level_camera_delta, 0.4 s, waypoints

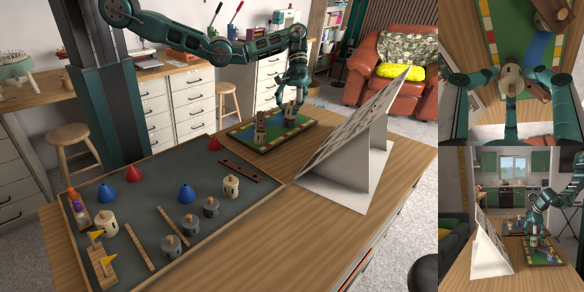R 263 374 809, -1 100 0, -6 0 100, 47, tips 0 -31 153, 28 16 152, -28 16 152. Base. Camera 470, -1 56 83, 100 2 0

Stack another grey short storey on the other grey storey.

R500486500500501499503t500499500i500500500m498501500
